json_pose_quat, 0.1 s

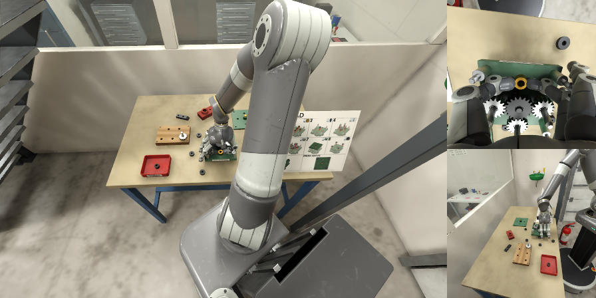R 403 -161 62, -9 11 -99, 52 85 4, 18, tips 0 -23 157, 30 95 177, 0 18 160, -30 94 176. Base. Head -36 55. Camera -2 114 795, 46 -34 -82, -59 -81 0
{"arm": {"position": [0.403, -0.161, 0.062], "rotation": [0.059, -0.271, -0.960, -0.040], "gripper": 0.018, "thumb": [0.000, -0.023, 0.157], "index": [0.030, 0.095, 0.177], "middle": [0.000, 0.018, 0.160], "ring": [-0.030, 0.094, 0.176]}, "base": [0.000, 0.000, 0.000], "head": [-0.629, 0.960]}

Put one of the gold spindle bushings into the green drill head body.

{"arm": {"position": [0.403, -0.161, 0.061], "rotation": [0.059, -0.270, -0.960, -0.041], "gripper": 0.017, "thumb": [0.000, -0.024, 0.157], "middle": [0.000, 0.019, 0.160]}}
